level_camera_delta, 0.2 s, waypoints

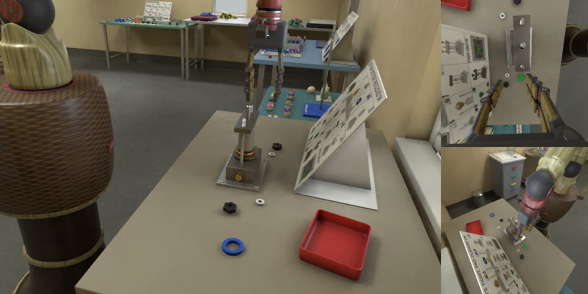R 121 262 857, 1 100 0, -97 1 25, 56. Base. Camera 1263, 1 44 90, 100 -3 0

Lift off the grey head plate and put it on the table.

R473482464500500501500 B500500500
